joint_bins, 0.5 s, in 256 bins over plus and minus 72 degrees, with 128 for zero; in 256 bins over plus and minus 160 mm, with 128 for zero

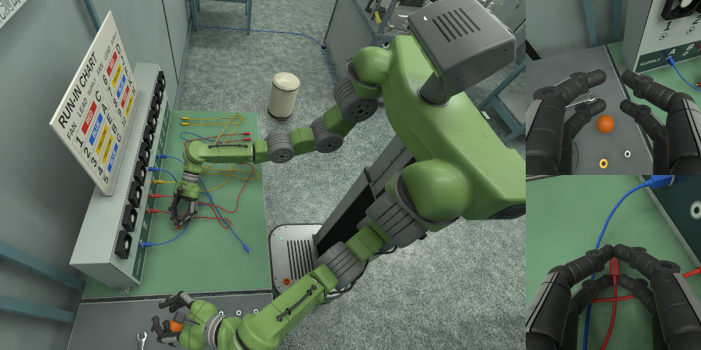R joints -3 14 43 34 77 -90 39, 646 21 27, 23 76 -60, 96 -28 1, 0, tips 18 -5 148, 18 7 148, -18 12 147, -18 -9 146. L joints 33 -19 91 44 70 -93 71, 619 348 217, 78 -28 -56, -34 -94 0, 15, tips 18 16 146, 18 -16 147, -18 -16 147, -18 16 146. Torso joints 699. Base. Camera 473 431 941, -13 -55 -82, -99 7 11

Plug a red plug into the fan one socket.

126 128 132 129 127 126 134 0 128 133 126 128 121 124 128 121 125 128 135 125 128 128 128 128 128 128 128 31 128 128 128 128 128 128 128 128 128 128 128 128 128 128 128 128
